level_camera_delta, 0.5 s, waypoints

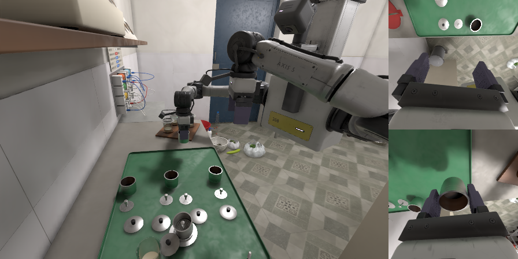R -44 395 776, 0 100 0, -16 0 99, 56. L 131 177 490, 0 100 0, 4 0 100, 94. Base. Camera 1329, 1 43 90, 100 -2 0

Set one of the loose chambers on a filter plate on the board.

R458463692500500500491 L500500500500500500500
